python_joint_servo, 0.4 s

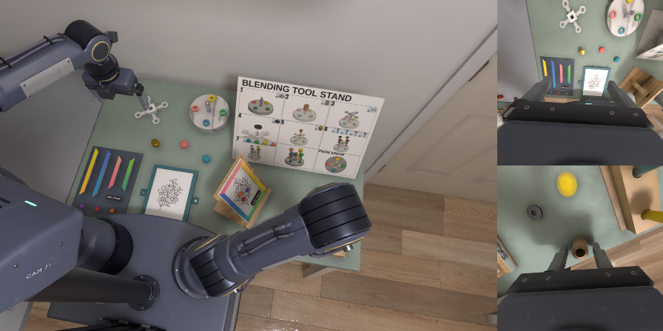R joints 46 20 -15 136 -33 9 -4, 183 -411 30, 0 0 -100, -40 -92 0, 48. L joints -22 18 0 94 -19 76 28, 426 131 311, 0 0 -100, 0 -100 0, 110. Torso joints 542. Base. Camera -9 -276 1105, 36 6 -93, 17 -99 0
right.servo_j([0.807, 0.353, -0.265, 2.370, -0.574, 0.153, -0.076])
right.gripper.move(0.048)
left.servo_j([-0.392, 0.314, -0.008, 1.644, -0.331, 1.333, 0.487])
left.gripper.move(0.110)
torso.move(0.542)
base.move(0.000, 0.000, 0.000)

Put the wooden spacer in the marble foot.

right.servo_j([0.809, 0.366, -0.271, 2.366, -0.577, 0.140, -0.075])
right.gripper.move(0.043)
